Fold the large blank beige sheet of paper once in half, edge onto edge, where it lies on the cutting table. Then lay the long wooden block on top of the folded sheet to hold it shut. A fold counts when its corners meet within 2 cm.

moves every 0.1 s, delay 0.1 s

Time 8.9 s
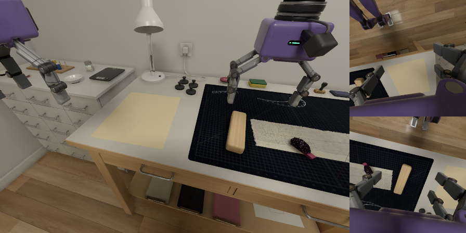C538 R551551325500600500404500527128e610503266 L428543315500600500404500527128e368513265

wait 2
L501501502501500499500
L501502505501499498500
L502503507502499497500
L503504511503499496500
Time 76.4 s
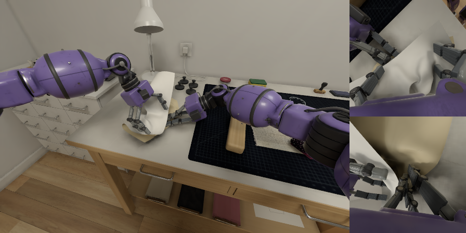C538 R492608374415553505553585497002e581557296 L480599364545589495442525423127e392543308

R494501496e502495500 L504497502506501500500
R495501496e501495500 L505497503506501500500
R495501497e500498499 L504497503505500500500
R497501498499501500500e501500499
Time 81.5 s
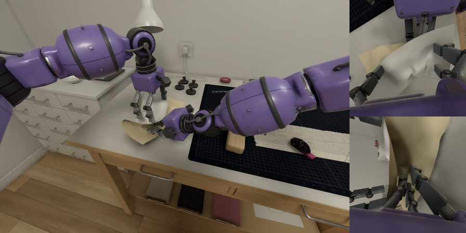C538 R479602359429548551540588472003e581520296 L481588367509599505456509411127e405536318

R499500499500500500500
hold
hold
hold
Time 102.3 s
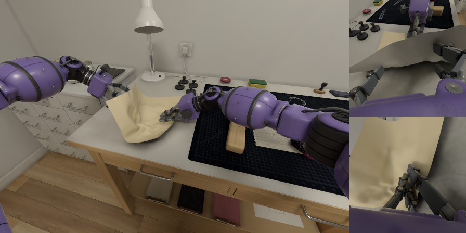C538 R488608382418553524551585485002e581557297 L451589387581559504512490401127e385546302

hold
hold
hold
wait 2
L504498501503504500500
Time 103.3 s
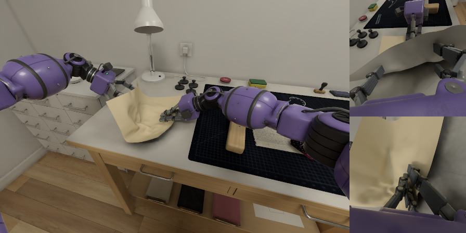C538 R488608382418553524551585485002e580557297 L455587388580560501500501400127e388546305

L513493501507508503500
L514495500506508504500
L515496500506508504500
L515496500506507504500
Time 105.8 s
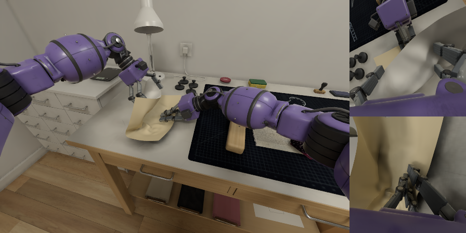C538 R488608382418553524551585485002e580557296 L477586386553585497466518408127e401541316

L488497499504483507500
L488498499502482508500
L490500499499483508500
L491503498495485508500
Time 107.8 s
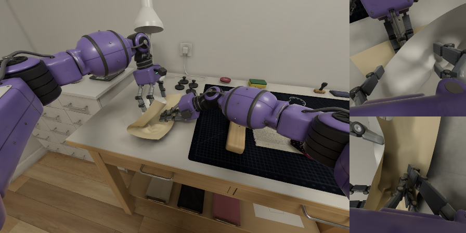C538 R488608382418553524551585485002e581557297 L481593384523596486464496407127e417539324

hold
hold
hold
hold
R502491500
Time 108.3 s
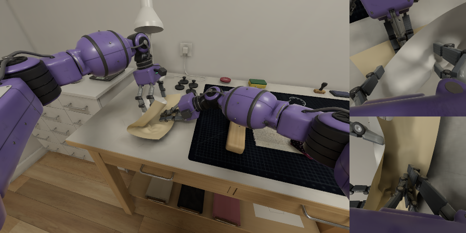C538 R488608382418553524551585485002e581557297 L481593384523596486464496407127e417539324

R504481500
R508474502500501500500
R511476504500502500500
R514479510500503500500
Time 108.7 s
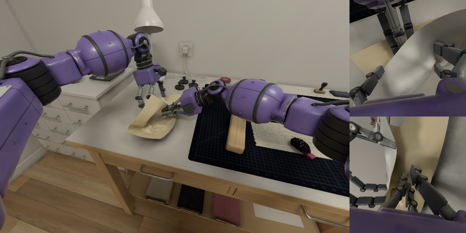C538 R491599383419553525551585485003e584551296 L481593384524596486464496407127e417539324

R514484515500503500500
R512489523500504500500
R508496526500504500500
R505504525500504500500
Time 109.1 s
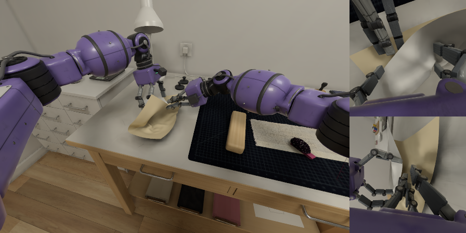C538 R496594391420553529550585482003e581549298 L481593384523596487464496407127e417539324

R504509520500503500500
R502514513500502500500
R500517507
R499519502
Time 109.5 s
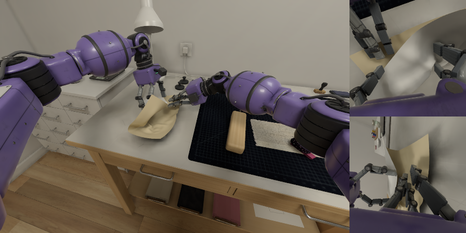C538 R497599397421553531549585480003e574553300 L481593384523596487464496407127e417539324

R499519501
R500520500500501500500
R499518500
R499511500
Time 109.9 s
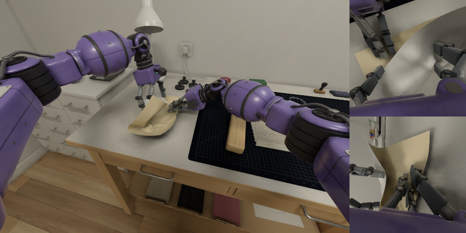C538 R497607398421553532549585480002e572558300 L481593384523596487464496407127e417539324

R500507500
hold
hold
hold
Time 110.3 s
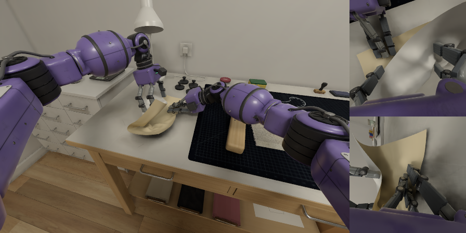C538 R497608398421553532549585480002e572559300 L481593384523596486464496407127e417539324

hold
hold
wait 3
L499499501501500499500
R501501499 L495492502506498494500
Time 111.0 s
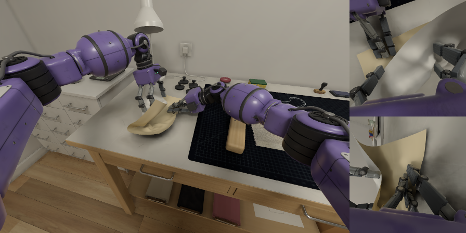C538 R497608398421553532549585480001e572559300 L481593384524596487464496407127e417539324

R503500498500499500500 L491485502512496488500
R504500498 L487481502514495485500
R505500498 L485480502513494485500
R505501498500499500500 L483482502509492484500
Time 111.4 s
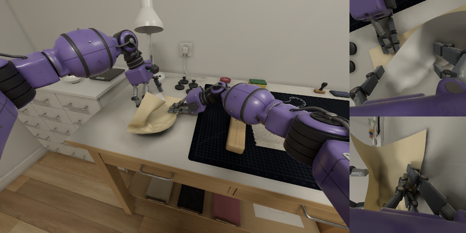C538 R498608397421553531549585481002e573559299 L477587385540592504471517406127e399537314

R505501498 L480485502506491483500
R504501498500499499500 L475488502504490483500
R504500497500499499500 L472490502502489484500
R505500497500499500500 L472493501501487486500
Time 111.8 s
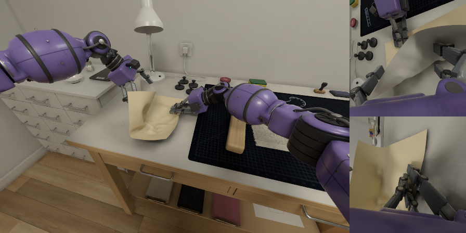C538 R500608396421553531550585481002e575559298 L467581386559578519491530405127e385535301

R505501498 L472498501501486489500
R503501499500499500500 L472502501501486491500
L472506502499487491500
L473510504498491491500
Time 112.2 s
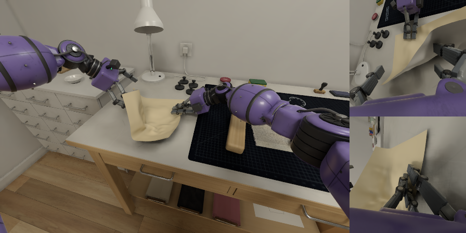C538 R502608395420553530550585482002e576559298 L455580387565568534516531406127e376530290

L475513507497495492500
L476515509496498492500
L478515510495500492500e503513508
L480515511494501493500
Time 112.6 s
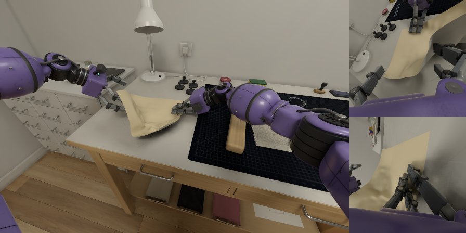C538 R502608395420553530550585482002e576559298 L444586390571561535526523406127e376533290

L482514512495502494500
L482514512495503495500
L483512512495503496500
L491507508
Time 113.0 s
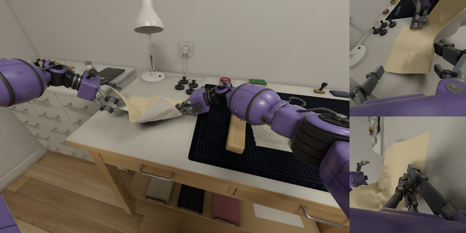C538 R502608395420553530550585482002e576559298 L436591395578557527524513404127e380543296

L498503503499500499500
L500500500
hold
hold
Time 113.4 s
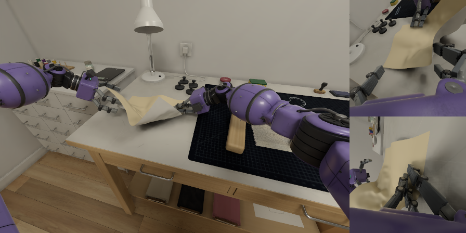C538 R502608395420553530550585482002e576559298 L434593396579556525524510403127e381544297

hold
hold
hold
hold
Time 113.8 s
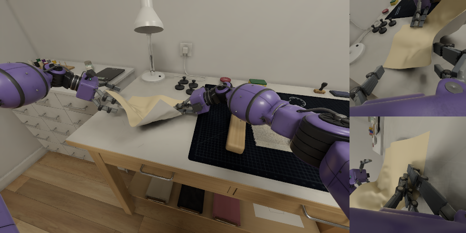C538 R502608395420553530550585482002e576559298 L434593396579556526524510403127e381544297

hold
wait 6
L502498495500496500500
L504495490500491500500
L505493488500490501500
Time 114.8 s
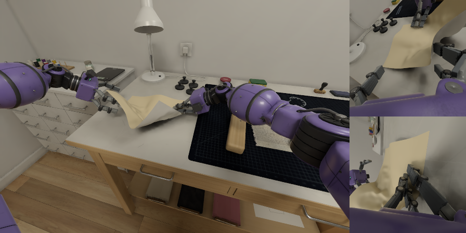C538 R502608395420553529550585482002e576559298 L435592394577556531530511405127e378540293

L505493488500491501500
L507494489500493501500
L509494489500495501500
L511493490500498502500
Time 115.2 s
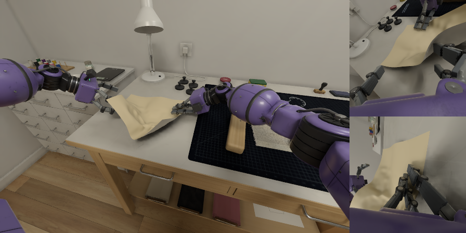C538 R502608395420553529550585482002e576559298 L438589389572557540541512409127e374530286

L513493490500499502500
L514493492500500503500
L515494493500501503500
L516494495500502503500
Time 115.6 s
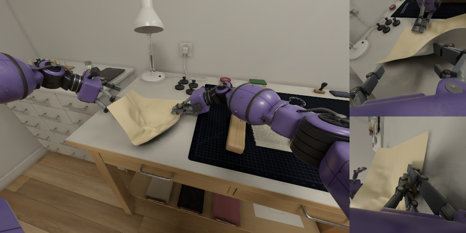C538 R502608395420553529550585482002e576559298 L444586385569560540541514410127e373526284

L517496496500502504500
L518495496500502504500
L516495496500502504500
L509497497
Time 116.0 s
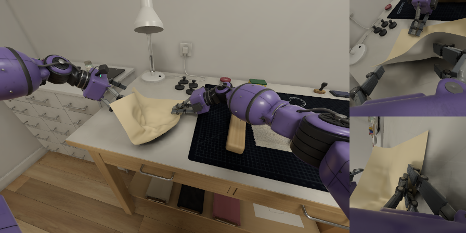C538 R502608395420553529550585482002e576559298 L451584383567564538537516409127e374526285

L503499500
hold
hold
L500500500
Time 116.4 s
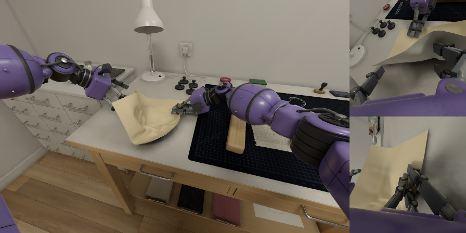C538 R502608395420553529550585482002e576559298 L452583383566564538537516408127e374526286

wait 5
R500499500
R500489499502498499500
R500478498506494498513e506484500
R500473494515487495500
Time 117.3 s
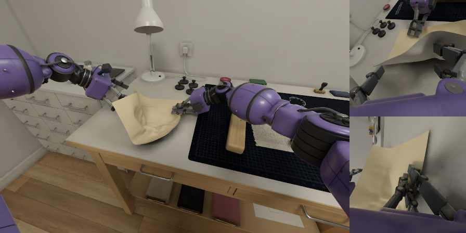C538 R502605395420553529551585485003e577556298 L452583383566564538537516408127e374526285

R499476489524479493526
R499480486532472491500
R500482484537467489526
R500483483539466488500
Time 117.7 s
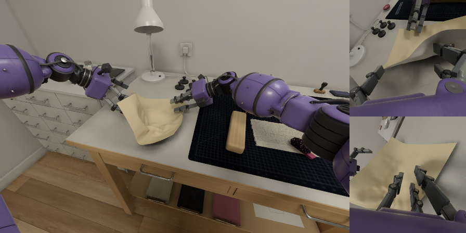C538 R501595390418553522557574537032e580553297 L452583383566564538537516408127e374526285

R499483483539466488520
R499483483539465488500
R500483484538466489520
R500486484535469490500
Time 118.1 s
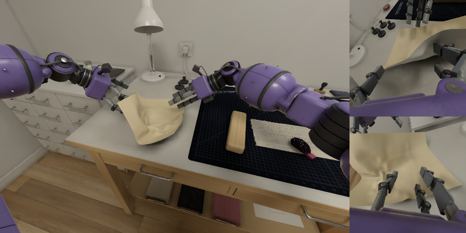C538 R501588382420558512531524592059e583550297 L452583383566564538537516408127e374526285

R499489485530473491525
R497495487521481493500
R497502490511490496531
R496507492
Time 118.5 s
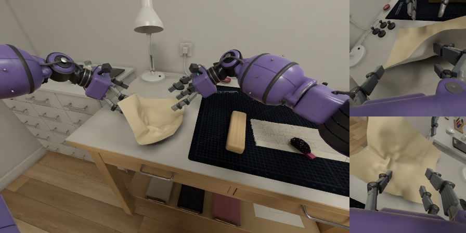C538 R501584376424564509498484599092e586548295 L452583383566564538537516408127e374526286

R496509493500500500531
R495510493
R496509494498501500500
R497505496
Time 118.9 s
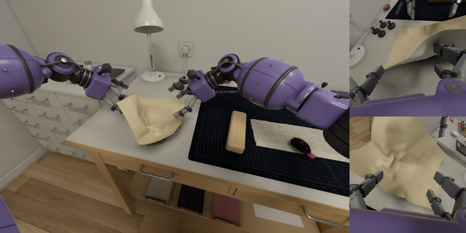C538 R498588373424564509497483599128e587550294 L452583383566564538537516408127e374526285

hold
R500500500
hold
hold
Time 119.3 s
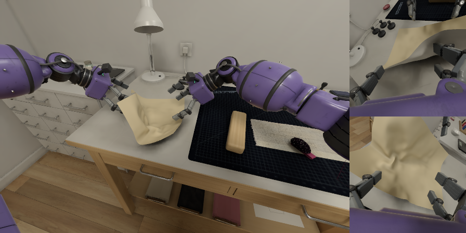C538 R498589373424565508498484599128e587551294 L452583383566564538537516408127e374526285

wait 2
R500513499
R499525498e500510498
R499528498
R499523500
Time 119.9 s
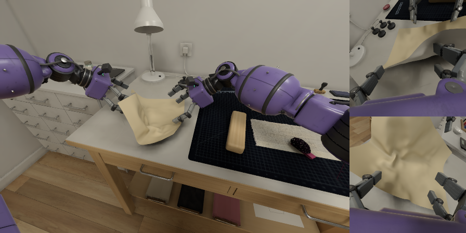C538 R498596372424565508498485599128e587554294 L452583383566564538537516408127e374526285

R500522499
R500518500
R500516500
R500515500
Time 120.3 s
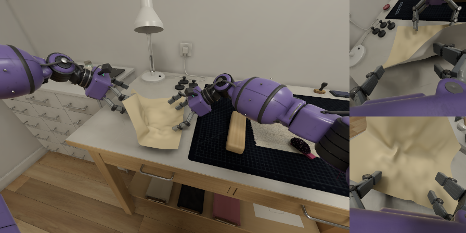C538 R498604372424564508498485599128e586559293 L452583383566564538537516408127e374526286

R500509500
hold
hold
hold
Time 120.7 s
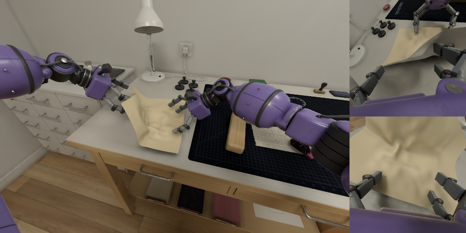C538 R498607372424564508498485599128e585560294 L452583383566564538537516408127e374526286

hold
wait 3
L484500500
L469500499499500500500
L465500502495497497500
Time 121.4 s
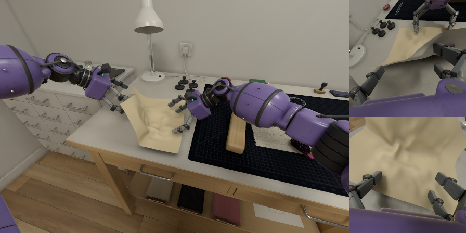C538 R498607372424564508498485599128e585560294 L448583383566565538537516408127e373524283

L471501506489493494500
L480500512481488489500
L487500517473483485500
L492500520468479482500
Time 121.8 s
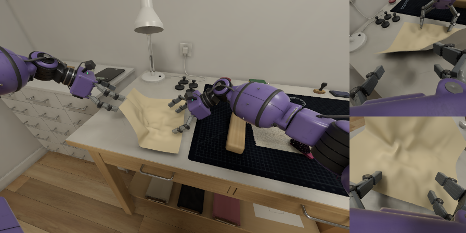C538 R498607372424564508498485599128e585560294 L437583386570564533549491414127e375529287

L494499522466477481496
L495499522466477481500
L495499522466477481495e515516522
L496500522466477481500e517513522
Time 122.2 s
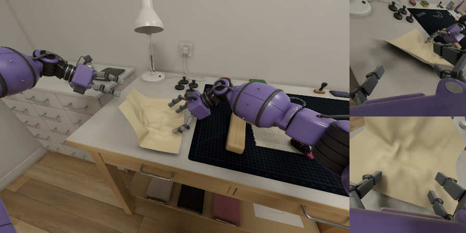C538 R498607372424565508498485599128e586560294 L434582395577558526562438452123e381538297

L497500522467478481500
L502504521473483483500
L508511518480490486497
L517518514489497490500
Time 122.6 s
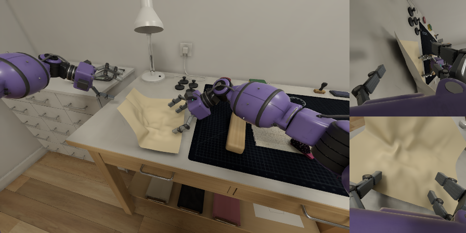C538 R498607372424565508498485599128e586560294 L434583404585547525548412504121e390546307

L522521512496503493500
L516515507
hold
L499500500501500500500
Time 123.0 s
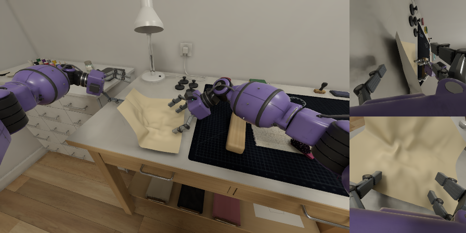C538 R498607372424564508498485599128e585560293 L441590408589541520540409509119e398552313

hold
hold
hold
hold
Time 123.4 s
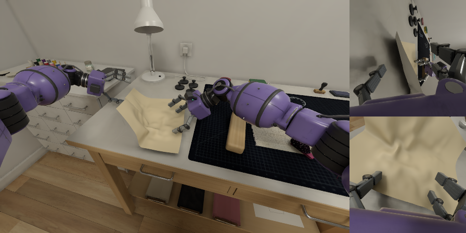C538 R498607372424564508498485599128e586560294 L440590408589541520540409509119e398552313

hold
L499500501
hold
hold
L500501500
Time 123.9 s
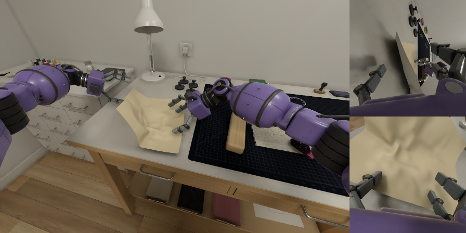C538 R498607372424564508498485599128e586560294 L440590408589541520540409509119e398552313

hold
L507501501500500500503
L520503501
L529504500500500500506
L532504500
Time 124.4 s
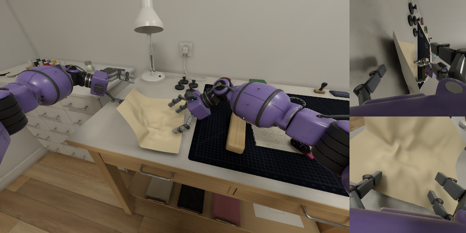C538 R498607372424564508498485599128e585560294 L447591408589541520540409509121e397552312

L530504500500500500507
L529504499
L526503499
L523502499
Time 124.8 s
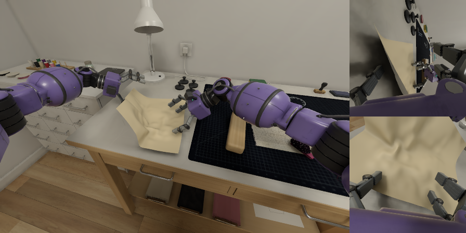C538 R498607372424564508498485599128e585560294 L460592407589541520540409509128e397553312

L519500499
L516497499
L513493499
L510488499
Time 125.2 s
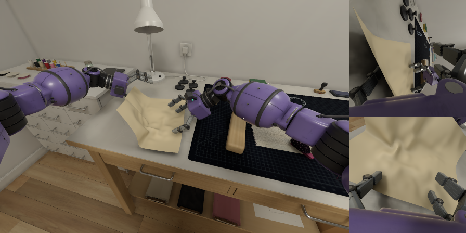C538 R498607372424564508498485599128e586560294 L468591407589541520540409509128e397552312

L509485499
L510484499
L512485499
L514486499
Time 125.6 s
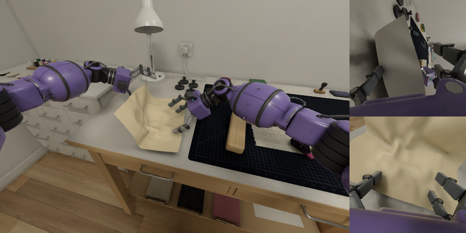C538 R498607372424564508498485599128e586560294 L472584406589541520540409509128e397549312

L516487499
L519490498
L515494499
L508498499
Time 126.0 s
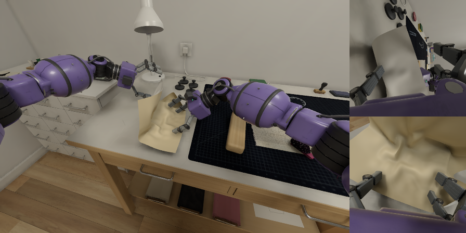C538 R498607372424564508498485599128e586560294 L479579405589541520541409508128e397547313

hold
hold
hold
hold
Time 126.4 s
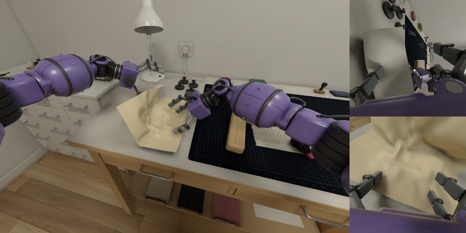C538 R498607372424564508498485599128e585560294 L479579405589541520540409509128e398547313

hold
L501501501
hold
hold
